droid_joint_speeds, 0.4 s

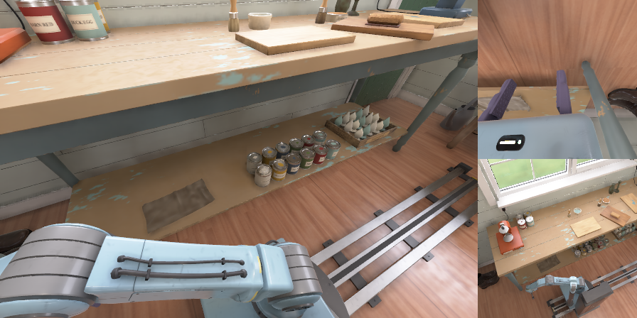R joints -71 54 1 83 -15 52 48, 250 567 346, 0 -1 -100, -18 98 -1, 71. Torso joints 25. Base. Camera 13 149 1015, 64 -31 -70, -43 -90 0

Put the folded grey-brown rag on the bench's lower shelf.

[-0.03, -0.01, 0.00, -0.01, 0.00, 0.02, 0.02, 0.02, 0.000, 0.000, 0.000, 0.000]
